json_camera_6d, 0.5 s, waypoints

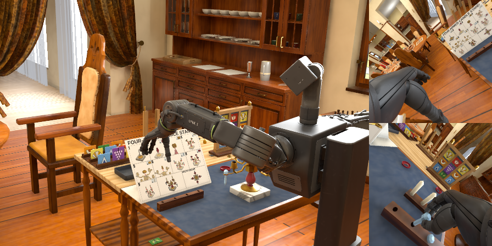R 575 154 2267, -3 96 28, -61 -24 75, 14, tips 13 25 104, 20 51 106, 6 51 106, -8 34 50, -18 33 45. L -87 108 1436, -3 96 28, 71 22 -67, 81, tips 13 10 103, 18 -89 104, 3 -90 105, -11 -90 102, -24 -88 86. Base. Camera 918, 3 -96 -28
{"right": {"position": [0.575, 0.154, 2.267], "rotation": [-0.788, 0.154, -0.595, -0.615, -0.237, 0.752], "gripper": 0.014, "thumb": [0.013, 0.025, 0.104], "index": [0.020, 0.051, 0.106], "middle": [0.006, 0.051, 0.106], "ring": [-0.008, 0.034, 0.050], "little": [-0.018, 0.033, 0.045]}, "left": {"position": [-0.087, 0.108, 1.436], "rotation": [0.702, -0.183, 0.688, 0.712, 0.216, -0.669], "gripper": 0.081, "thumb": [0.013, 0.010, 0.103], "index": [0.018, -0.089, 0.104], "middle": [0.003, -0.090, 0.105], "ring": [-0.011, -0.090, 0.102], "little": [-0.024, -0.088, 0.086]}, "base": [0.000, 0.000, 0.000]}

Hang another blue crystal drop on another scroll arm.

{"right": {"position": [0.512, 0.093, 2.180], "rotation": [-0.681, 0.184, -0.709, -0.732, -0.209, 0.649], "gripper": 0.000, "thumb": [0.014, 0.032, 0.102], "index": [0.019, 0.047, 0.104], "middle": [0.005, 0.047, 0.104], "ring": [-0.008, 0.034, 0.048], "little": [-0.018, 0.034, 0.044]}, "left": {"position": [-0.087, 0.108, 1.436], "rotation": [0.702, -0.185, 0.688, 0.712, 0.216, -0.669], "gripper": 0.081, "thumb": [0.013, 0.010, 0.103], "index": [0.018, -0.089, 0.104], "middle": [0.003, -0.090, 0.105], "ring": [-0.011, -0.090, 0.102], "little": [-0.024, -0.088, 0.086]}, "base": [0.000, 0.000, 0.000]}
